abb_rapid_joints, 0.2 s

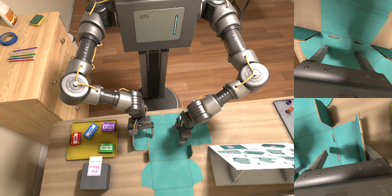R joints 87 17 -120 108 -56 -31 -2, 502 -121 869, 33 7 -94, -1 -100 -8, 102. L joints 81 14 -109 87 -60 -5 73, 512 74 856, 0 -16 -99, 100 1 0, 89. Torso joints 805. Base. Camera 793 -96 1775, -49 2 -87, 9 100 -3
T_ROB_R: MoveAbsJ [87.1,17.0,-120.2,107.8,-55.8,-30.7,-1.8], vmax, fine, tool0;
T_ROB_R: g_MoveTo 102.3;
T_ROB_L: MoveAbsJ [81.2,14.0,-108.7,87.3,-60.0,-4.8,72.7], vmax, fine, tool0;
T_ROB_L: g_MoveTo 89.5;
Set_torso [805.4];
Set_base [0.0,0.0,0.0];

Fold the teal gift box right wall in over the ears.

T_ROB_R: MoveAbsJ [87.9,20.7,-117.7,110.5,-51.8,-29.7,-4.7], vmax, fine, tool0;
T_ROB_R: g_MoveTo 99.6;
T_ROB_L: MoveAbsJ [80.1,14.0,-108.9,86.3,-58.5,-5.3,71.9], vmax, fine, tool0;
T_ROB_L: g_MoveTo 89.6;
Set_torso [804.5];
